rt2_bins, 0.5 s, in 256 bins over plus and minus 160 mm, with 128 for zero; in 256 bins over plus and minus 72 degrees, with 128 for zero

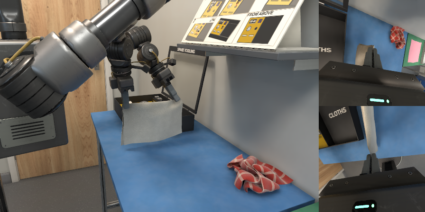R 366 -22 184, 15 15 -98, -15 -97 -17, 2. L 572 -49 186, 38 -45 -81, -24 -89 38, 2. Base. Camera 46 -783 434, 50 82 -30, 86 -52 1

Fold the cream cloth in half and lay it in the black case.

0 179 128 126 128 128 128 254 179 128 126 128 128 128 255 128 128 128
